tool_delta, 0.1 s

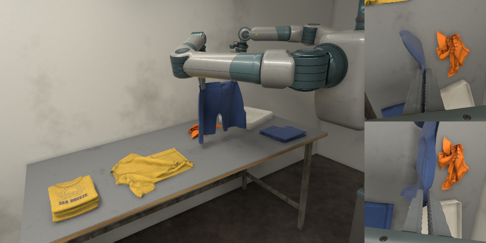R 284 301 1478, -21 97 8, -50 -18 85, 9. L 88 304 1370, 6 97 22, -47 -17 87, 4. Base. Camera 665, -3 34 94, 100 8 0

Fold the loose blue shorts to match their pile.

R499503503500500504497 L502503499499502500501 B500500500
